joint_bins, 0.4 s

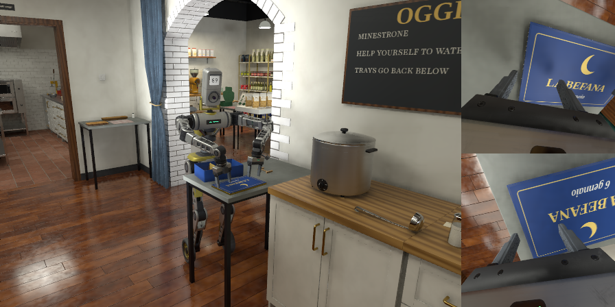R joints 84 16 -101 44 -76 75 13, 589 -141 48, -4 15 -99, -23 96 16, 79. L joints 86 25 -102 74 95 -68 60, 534 103 49, 4 -15 -99, 22 -96 16, 80. Torso joints 445. Base. Camera 2332 -956 743, -87 43 -25, 44 90 0

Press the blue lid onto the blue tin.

126 125 128 123 128 127 126 184 126 127 128 126 127 130 127 186 128 128 128 128
